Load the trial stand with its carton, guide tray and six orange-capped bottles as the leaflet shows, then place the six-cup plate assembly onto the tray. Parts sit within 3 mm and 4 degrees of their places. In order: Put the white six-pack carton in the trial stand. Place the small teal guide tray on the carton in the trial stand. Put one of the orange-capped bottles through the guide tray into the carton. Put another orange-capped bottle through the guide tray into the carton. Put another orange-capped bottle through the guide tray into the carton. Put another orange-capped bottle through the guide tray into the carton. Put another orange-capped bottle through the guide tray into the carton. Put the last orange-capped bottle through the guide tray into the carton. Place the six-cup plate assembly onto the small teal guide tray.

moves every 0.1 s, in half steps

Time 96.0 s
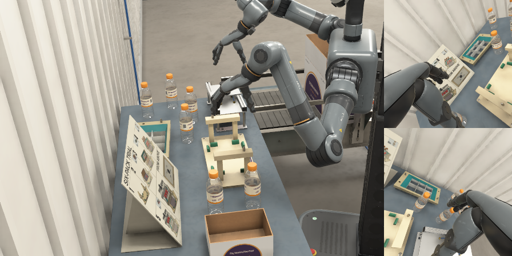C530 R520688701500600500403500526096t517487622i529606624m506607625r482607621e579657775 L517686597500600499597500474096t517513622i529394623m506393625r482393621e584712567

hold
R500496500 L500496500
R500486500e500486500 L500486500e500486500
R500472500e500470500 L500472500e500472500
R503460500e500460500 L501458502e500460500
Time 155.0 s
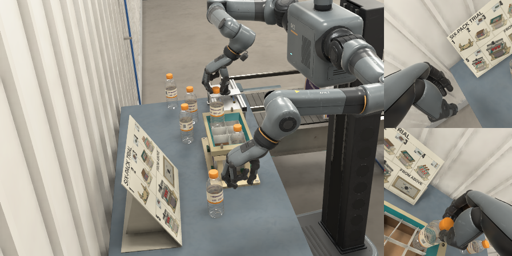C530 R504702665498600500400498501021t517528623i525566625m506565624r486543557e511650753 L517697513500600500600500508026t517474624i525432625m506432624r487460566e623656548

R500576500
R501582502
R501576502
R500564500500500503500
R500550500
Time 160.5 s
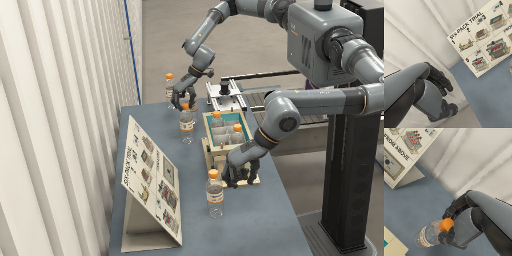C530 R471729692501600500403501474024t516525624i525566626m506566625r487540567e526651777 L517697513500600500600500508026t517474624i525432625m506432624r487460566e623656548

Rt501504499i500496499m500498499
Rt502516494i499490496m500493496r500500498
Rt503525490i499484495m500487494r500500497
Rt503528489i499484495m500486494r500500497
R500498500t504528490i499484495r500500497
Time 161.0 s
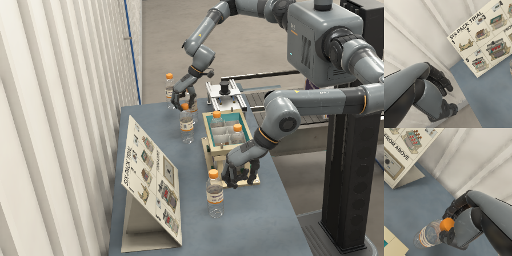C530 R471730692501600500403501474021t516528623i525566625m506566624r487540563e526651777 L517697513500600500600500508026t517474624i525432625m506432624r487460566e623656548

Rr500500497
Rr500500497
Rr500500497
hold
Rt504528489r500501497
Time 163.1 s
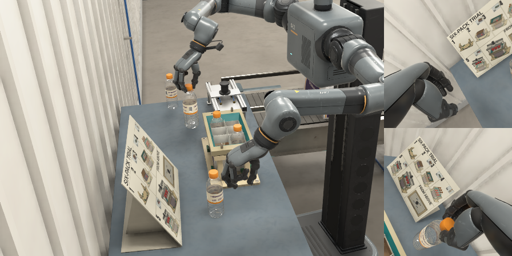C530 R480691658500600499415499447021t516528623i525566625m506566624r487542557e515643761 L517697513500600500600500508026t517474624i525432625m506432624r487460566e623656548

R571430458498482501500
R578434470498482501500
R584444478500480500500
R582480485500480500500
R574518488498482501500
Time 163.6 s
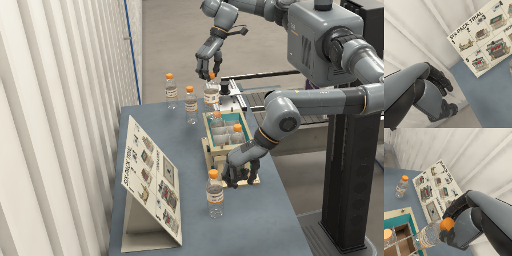C530 R502680651499600498426498433021t516528623i525566625m506566624r487542557e514638758 L517697513500600500600500508026t517474624i525432625m506432624r487460566e623656548

R545542493500488500500
R516544498499494498500t505527490i499483494r500501500
R503528500
hold
hold
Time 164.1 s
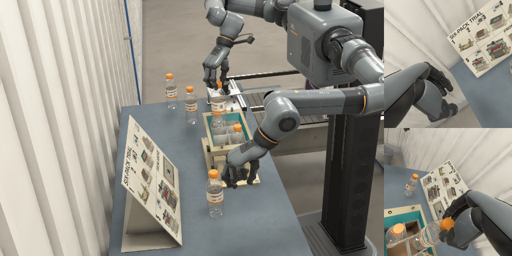C530 R506688651499600498429498429021t516528623i525566625m506566624r486543557e514641758 L517697513500600500600500508026t517474624i525432625m506432624r487460566e623656548

hold
R498512501503500500500
R496530501506500501500
R498542501
R500548500
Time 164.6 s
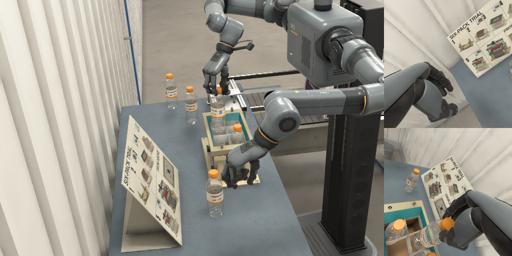C530 R505695651499600500429499429021t516528623i525566625m506566624r486543557e513643757 L517697513500600500600500508026t517474624i525432625m506432624r487460566e623656548

R503558500
R501564502
R501576502
R500582500
R501576502
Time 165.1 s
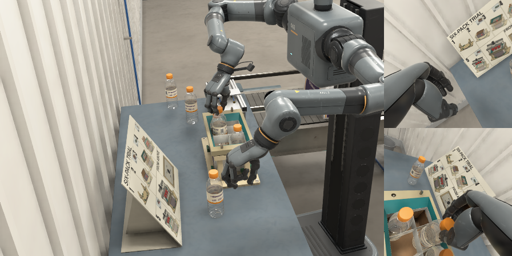C530 R505716651499600500429499429021t517528623i525566625m506566624r486543557e512652756 L517697513500600500600500508026t517474624i525432625m506432624r487460566e623656548

R501566502
R501550502
R501534502
R501516502
R501504502
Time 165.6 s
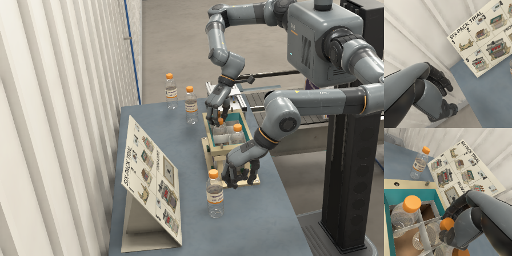C530 R505726651499600500429499429021t517528623i525566625m506566624r486543557e513659755 L517697513500600500600500508026t517474624i525432625m506432624r487460566e623656548

R501500502
hold
R501502502t503520494i499487496m500490496
Rt501507499i500496499m500496499
Rt500499500i500501500m500501500
Rt500499500i500501500m500501500
Rt500499500i500501500m500502500
Rt500498500i500502500m500502500
Rt500494500i501505500m500505500r500499502
Rt500489500i501511499m500512499r500499505
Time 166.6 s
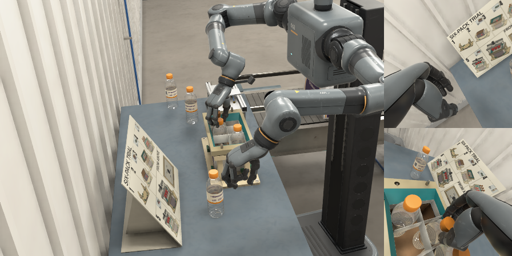C530 R506727651499600500429499430030t517524623i526571625m506570625r486543557e513659755 L517697513500600500600500508026t517474624i525432625m506432624r487460566e623656548

Ri501510499m500510500r500498506
Ri501506500m500505500r500498506
Ri500501500r500499505
hold
Rr500500502
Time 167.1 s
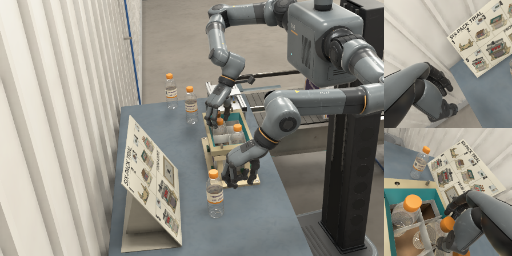C530 R506726651499600500429499430048t516515623i527579624m506579624r487540566e513659755 L517697513500600500600500508026t517474624i525432625m506432624r487460566e623656548

hold
hold
R497472502 L491508522t500505500i500495500m500494501
R490446510500502500500 L484516545500502500500t500511500i501489500m500489501
R474444532500514500500 L478524567m500490500
R458456557502528499500 L474530581501504502500
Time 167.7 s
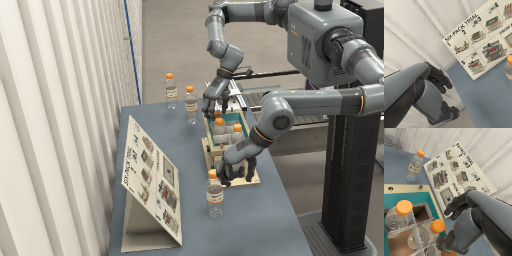C530 R503718654499600500426499433048t516514623i527579624m506579624r487540567e514654759 L514700522501600500600499507044t517483624i526423625m506423625r487460566e623657549

R446462571499536498500 L471532588
R440462576499538498500 L471532588500504500500
R439462578502538499500 L471532588500504500500
R439462578502538499500 L472532585
R439462578500538500500 L472532585501504502500
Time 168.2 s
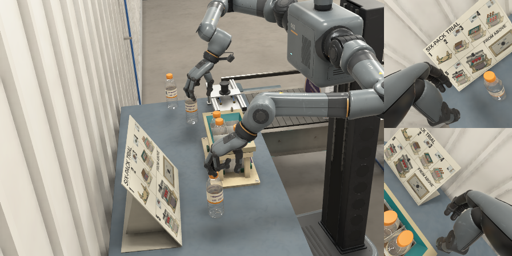C530 R487707675500600500407500463048t516514623i527579624m506579624r487540567e522645772 L506709546500600500600500504048t517485624i526421625m506421624r487460566e620662548

R440462579500538500500 L473532586
R440464579500538500500 L473532586500504500500
R442466575502536499500 L474530581500504500500
R454470561502528499500 L478524563
R467478543501520502500 L485516542501502502500
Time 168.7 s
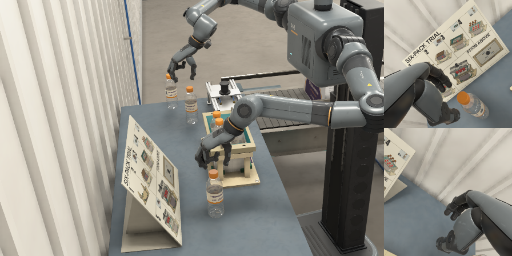C530 R472698695501600500400501495048t516514623i527579624m506579624r487540567e530639779 L498717567500600500600500500048t517485624i526421625m506421624r487460566e611672550

R483488521501512502500 L494508522
R496496505
hold
hold
hold
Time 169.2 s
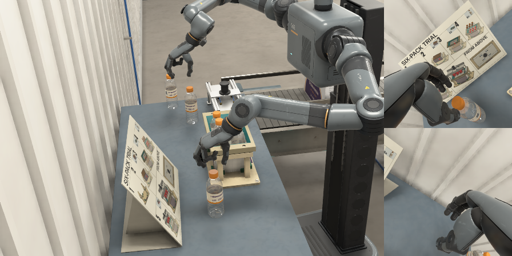C530 R469696698500600500400500501048t516514623i527579624m506579624r487540567e531639779 L498718570500600501600500500048t517485624i526421625m506421624r487460566e610674550

hold
R500502500
hold
R500502500
hold
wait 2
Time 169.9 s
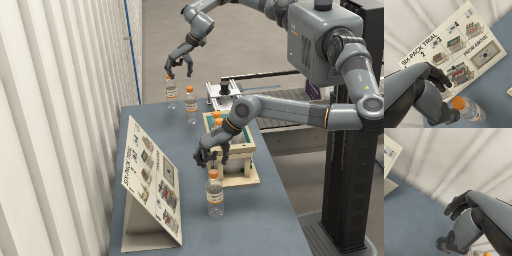C530 R469697698500600500400500501048t516514623i527579624m506579624r487540567e530639779 L498718570500600501600500500048t517485624i526421625m506421624r487460566e611674550

L499518498497500500500
L498538497496500498500
L498542497
L497536500
L500528500
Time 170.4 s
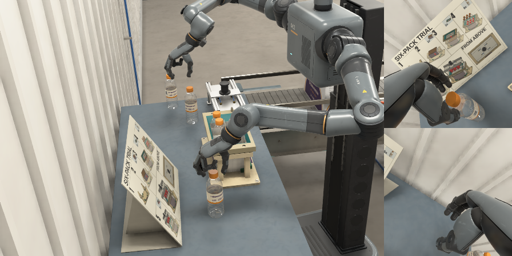C530 R469697698500600500400500501048t516514623i527579624m506579624r487540567e530639779 L497727570501600499600499500048t517485624i526421625m506421624r487460566e610678551

L501522502
L501512502
hold
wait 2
Lt500492500i499506500m500505500
Lt500487500i499512500m500511500
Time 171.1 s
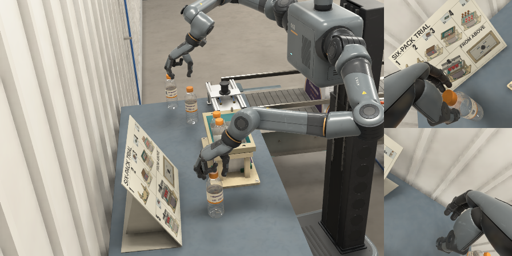C530 R469697698500600500400500501048t516514623i527579624m506579624r487540567e530639779 L497730570500600499600500500045t517484624i526422625m506422624r487460566e610679552

Lt500487500i499513500m500512500
Lt500488500i499513500m500512500
Lt500501500i500502500m500504500
Lt501490497i500506498m500502498r500500499
Lt503477492i499511496m500507496r500500497
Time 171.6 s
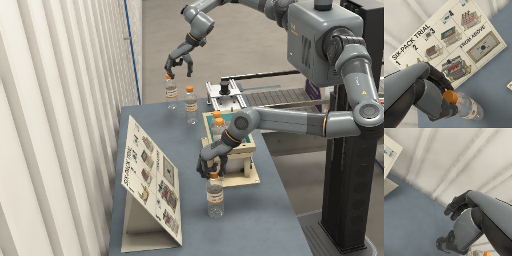C530 R469697698500600500400500501048t516514623i527579624m506579624r487540567e530639779 L497730570500600499600500500024t516474624i525433625m506434625r487460566e610679552

Lt504469488i499515495m500511495
Li499516494r500500497
Lt503478493i499516496m500510497r500500497
L500498500t503480494i499515496m500509497r500500497
Lr500500497
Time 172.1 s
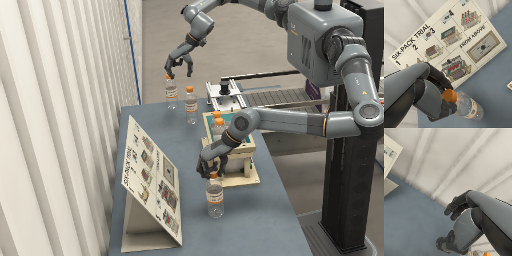C530 R469697698500600500400500501048t516514623i527579624m506579624r487540567e530639779 L497730570500600499600500500021t516472623i525433625m506435624r487460561e610679552

Lm500508497r500500497
L500484500
L500458500500502500500
L500426500500506500500t503477492i499515495m500509497r500499499
L501400502500506500500t503474491i499517495m500510496
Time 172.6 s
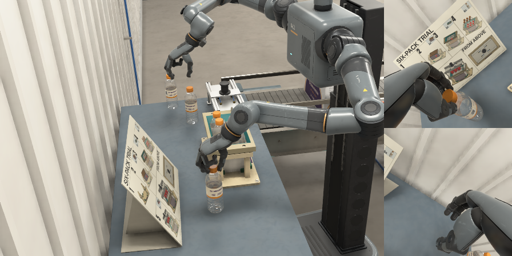C530 R469697698500600500400500501048t516514623i527579624m506579624r487540567e530639779 L497722569500600499600499498021t516472623i525433625m506435624r487460558e610675550

L502388506500506500500t504472489i499518494m500511495r500499499
L503388513500508500500t504470489i498519494m500512495r500499499e493446488
L502394526500508500500r500499499
L505400542500508500500r500499499
L509414561500512500500
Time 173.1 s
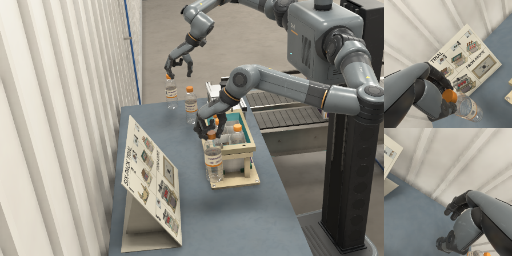C530 R469697698500600500400500501048t516514623i527579624m506579624r487540567e530639779 L498693575500600499600500491021t516472623i525433625m506435624r487458556e607663548

L511428580501520502500
L514448593503524500500
L514466600503524500500
L515480605502522499500
L515486607503520500500
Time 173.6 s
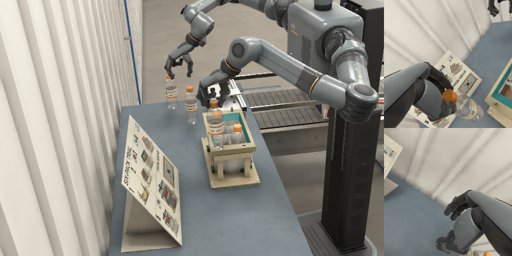C530 R469697698500600501400500501048t516514623i527579624m506579624r487540567e530639779 L501680601499600500596500471021t516472623i525433625m506435624r486458556e597662548

L515488607501520502500
L513490606501520502500
L512500601503520500500
L512516594503520500500
L509532571501516502500t506471488
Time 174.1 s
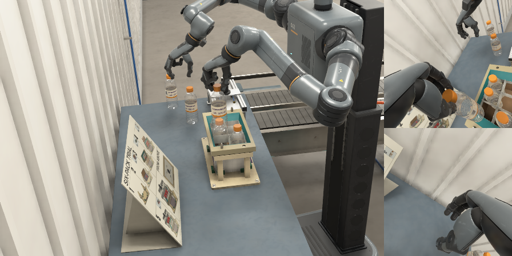C530 R469697698500600500400500501048t516514623i527579624m506579624r487540567e530639779 L505681629499600501588501453021t516471623i525433625m506435624r486458556e582667553

L506542538501510502500
L504534512
L504516502
hold
hold
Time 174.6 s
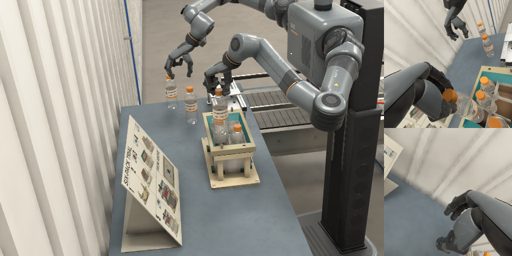C530 R469697698500600500400500501048t516514623i527579624m506579624r487540567e530639779 L506688634498600502586502450021t517471623i525433625m506435624r486458556e581671554

L500496500
L499504498
L499518496
L502532496
L502544496500500503500
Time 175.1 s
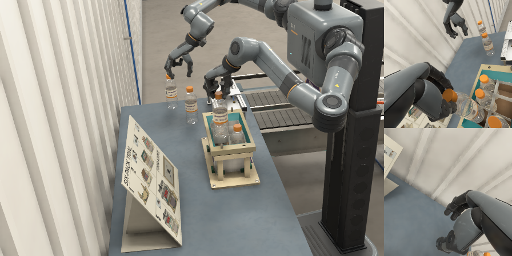C530 R469697698500600500400500501048t516514623i527579624m506579624r487540567e530639779 L505692634498600502586502450021t517471623i525433625m506435624r486458556e583672554

L502554499
L501560502
L501570502t503472489i498520493m500511496
L500580500
L500580500
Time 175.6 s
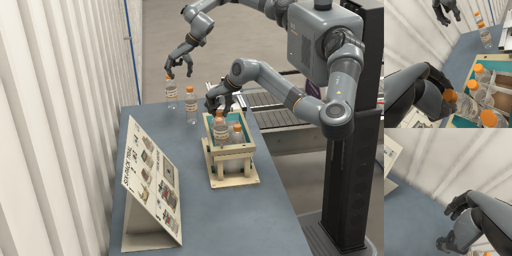C530 R469697698500600500400500501048t516514623i527579624m506579624r487540567e530639779 L505711633498600501586503450021t516471623i525433625m506435624r486458556e588680555

L501570502
L501556502
L501542502
L501526502
L500510500
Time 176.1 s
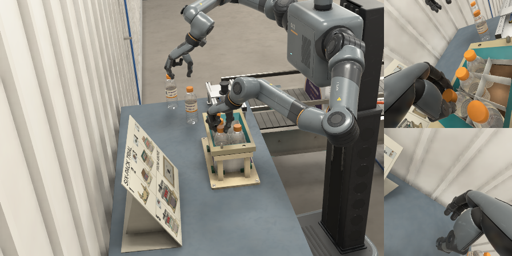C530 R469697698500600500400500501048t516514623i527579624m506579624r487540567e530639779 L505726634498600501586503449021t516471623i525433625m506435624r486458556e592686558

hold
hold
L502500499t502485496i499510497m500506498
Lt500501500i500501500m500501500
Li500499500m500499500
L500500500t500501500i500498500m500498500
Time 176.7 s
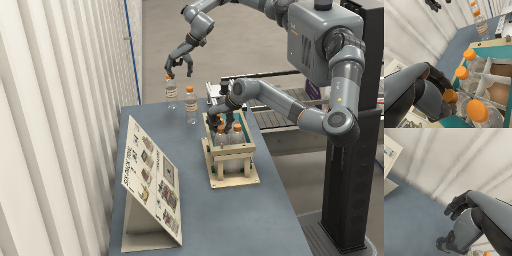C530 R469697698500600500400500501048t516514623i527579624m506579624r487540567e530639779 L506726634497600501586503449024t516474623i526431626m506434624r486458556e592686558

Lt500501500i500498500m500497500
Lt500502500i500498500m500497500
Lt500508500i501493499m500492500r500501504
Lt501511500i501491499m500489500r500502506
Lr500502507
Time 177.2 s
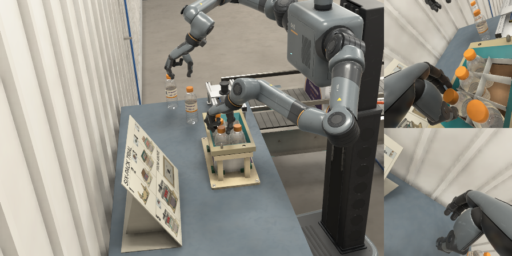C530 R469697698500600500400500501048t516514623i527579624m506579624r487540567e530639779 L505726634497600501586503449043t517482623i526422625m506424624r487459561e592687558

Lr500501506
Lr500500504
hold
Lr500500501
Lr500500501
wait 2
R494492528 L500474500
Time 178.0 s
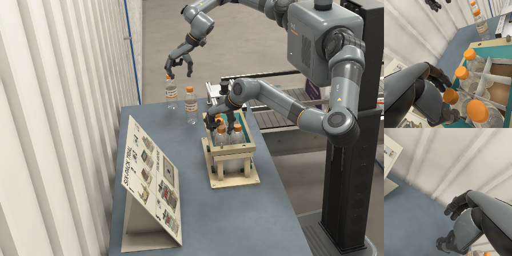C530 R469697699500600500400500500048t517514623i527579624m506579624r487540567e530639779 L506726634498600501586503449048t517485623i527421625m506421624r487460567e592687558

R486484557 L498450507
R481478583 L490442533500502500500
R476476600 L483450563499504498500
R473474606 L473474584499506498500
R471474606 L468494593500508500500
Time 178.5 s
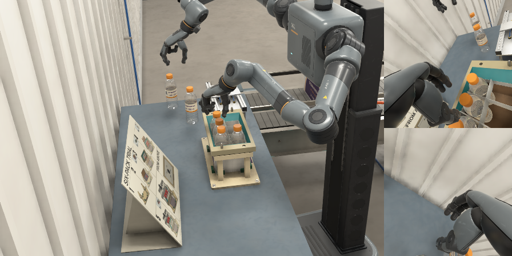C530 R463690723500600500400500500048t517514623i527579624m506579624r487540567e545632788 L501715648498600501584502446048t517485623i527421625m506421624r487460567e578686563

R471472603 L468504596500508500500
R474472604 L469504597500508500500e423508564
R475474602 L470504596500508500500
R476474600 L470502596500506500500
R479480581 L469504597502506499500
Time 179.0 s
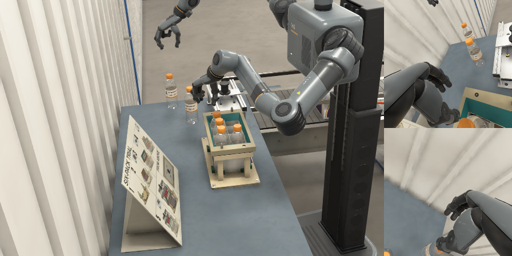C530 R456683751500600500400500500048t517514623i527579624m506579624r487540567e558627792 L492716675500600500581501441048t517485623i527421625m506421624r487460567e558689582

R486486557 L468504596503508500500
R492492529 L469504594501508502500
L469504594501506502500
L469504594501506502500
L468504596501508502500
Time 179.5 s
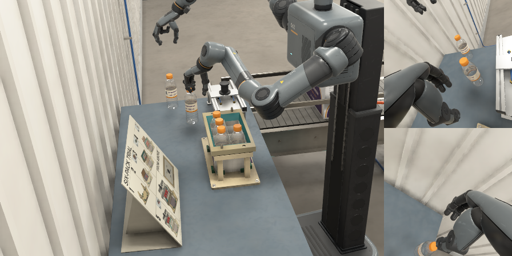C530 R454682756500600500400500500048t517514623i527579624m506579624r487540567e559626792 L483717702500600500576500435048t517485623i527420625m506421624r487460567e545686605

R501500502 L468504596500508500500
L468504596500506500500
L469504594503506500500e479454587
L471504590503508500500e479434581
L475504570501506502500e487438568
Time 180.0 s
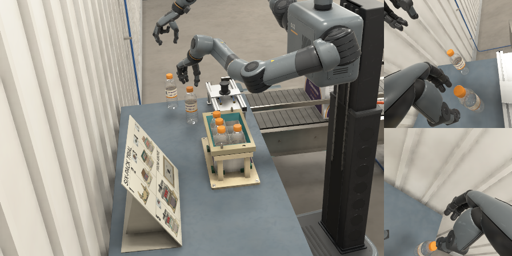C530 R454682757500600500400500500048t517514623i527579624m506579624r487540567e560626792 L476718727501600499571499430048t517485623i527420625m506421624r487460567e538674630

L482502549e496458551
L490500523e500482526
R500498497 L496498505e499494506
hold
hold
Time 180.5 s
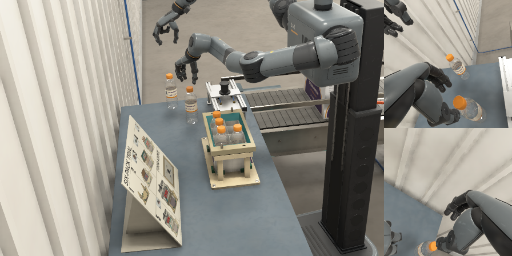C530 R454682756500600500400500500048t517514623i527579624m506579624r487540567e559626792 L474718732501600500571500430048t517485623i527420625m506421624r487460567e538668637

hold
hold
L501520502500502503500e499498498
L502538503e498492501
L501540502498500501500e501492504
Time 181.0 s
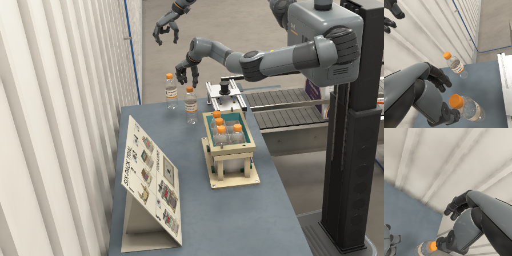C530 R454682756500600500400500500048t517514623i527579624m506579624r487540567e559626792 L474724732499600500570500429048t517485623i527420625m506421624r487460567e537668637

L500536500e500494507
L502530499e499498506
L502522499e500496503
hold
L500502500
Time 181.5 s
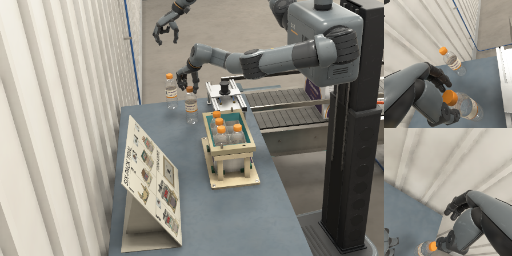C530 R454682756500600500400500500048t517514623i527579624m506579624r487540567e559626792 L474729732499600499570500429048t517485623i527420625m506421624r487460567e538666639

L500500500
hold
Lt500497500i500503500m500503500
Lt500492500i499508500m500508500
Lt500488500i499512500m500512500
Lt500489500i499512500m500512500
Lt500490500i499512500m500511500
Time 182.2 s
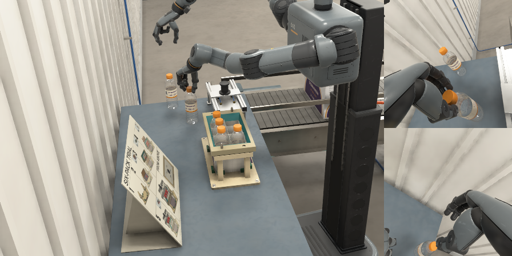C530 R454682756500600500400500500048t517514623i527579624m506579624r487540567e559626792 L474730732499600499570500429026t517475623i525432625m506433625r487460567e538667639

Lt500503500i500501500m500505500
Lt500496499i500503499m500502499
Lt502482495i499508497m500506497r500500498
Lt503472491i499513496m500510495r500500497
Lr500500497
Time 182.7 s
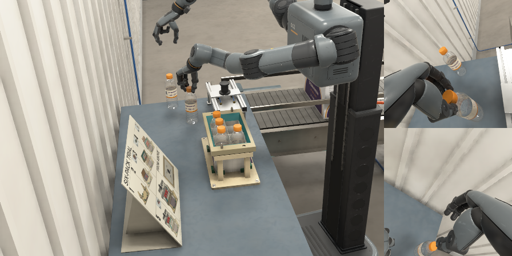C530 R454682756500600500400500500048t517514623i527579624m506579624r487540567e559626792 L474730732499600499570500429022t517474623i525434625m506436624r487460565e538667639

Lt503473491i499515496m500512495r500500497
Lt503473491i499515495m500513495r500500497
Lt503472490i499516495r500500497
Lr500500497
Lt503471489m500513494
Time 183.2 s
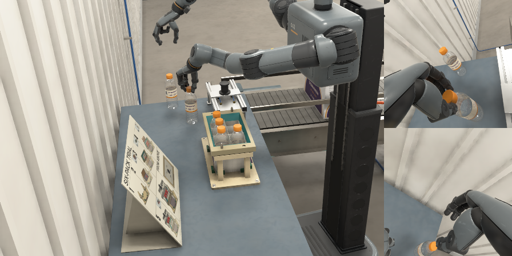C530 R454682756500600500400500500048t517514623i527579624m506579624r487540567e559626792 L474730732499600499571500429021t517473623i525435625m506437624r487460560e538667639

L502494499t504470489i499516495r500499497
L502472499m500514494e491470495
L500444500e485438491
L500418497500502500500i499517494r500499499e487432483
L504398492500504500500
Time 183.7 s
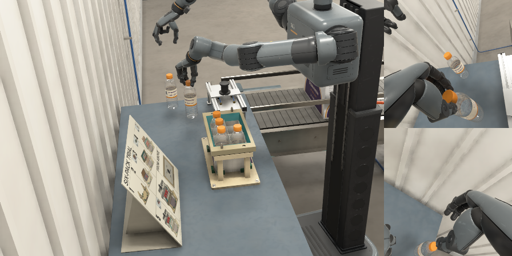C530 R454682757500600500400500500048t517514623i527579624m506579624r487540567e559626792 L474719732499600500570500429021t516473623i525435625m506437625r487458557e535657637

L512392483500504500500
L519396473500504500500
L528408458502504499500
L536418445502506499500
L545432430500508500500e501464413
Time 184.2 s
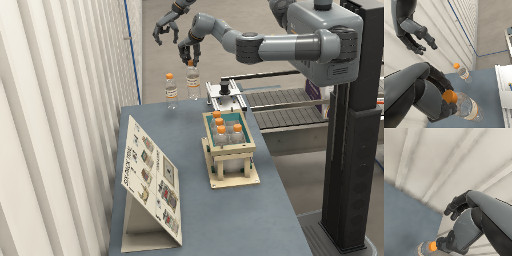C530 R454682757500600500400500500048t517514623i527579624m506579624r487540567e559626792 L480693724498600501567502426021t516473623i525435625m506437625r487458557e533645621

L550446421499510498500e510468404
L557462416500510497500e515484405
L557474413500510497500e523496402
L557480413502510499500e531494403
L559484412499508498500
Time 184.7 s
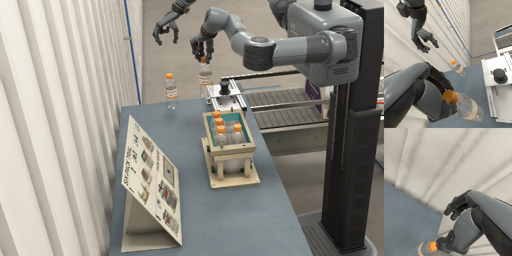C530 R454682756500600500400500500048t517514623i527579624m506579624r487540567e559626792 L495684701498600502560503420021t516473623i525435625m506437625r487458557e538640594

L560484411499508498500
L559482412500508497500
L557484410500508497500
L557488413499510498500e569490419
L555502417500510500500e575498424
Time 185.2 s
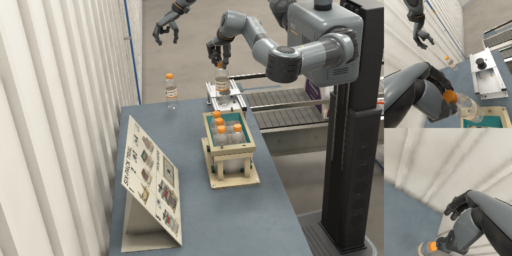C530 R454682756500600500400500500048t517514623i527579624m506579624r487540567e559626792 L510680677499600502554503416021t516473623i525435625m506437625r487458557e554639570

L549518427502508499500e574508435
L532534453500506497500e549512459
L513540480
L502528496
hold
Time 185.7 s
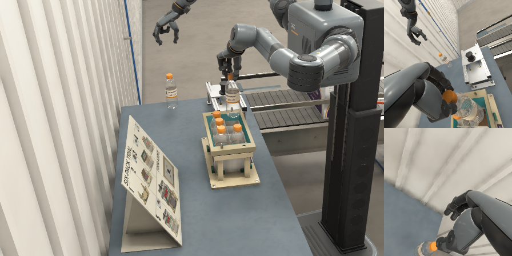C530 R454682756500600500400500500048t517514623i527579624m506579624r487540567e559626792 L518688666499600503550503413021t516473623i525435625m506437625r487458557e565643560

hold
hold
hold
hold
L496512498498500501500
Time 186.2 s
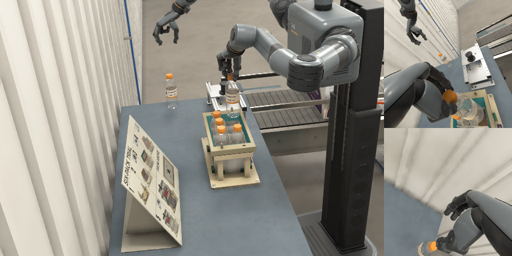C530 R454682756500600500400500500048t517514623i527579624m506579624r487540567e559626792 L518688666500600503550503413021t516473623i525435625m506437625r487458557e564643560

L493526498496500501500
L496540498
L499548498
L502556499
L502564499
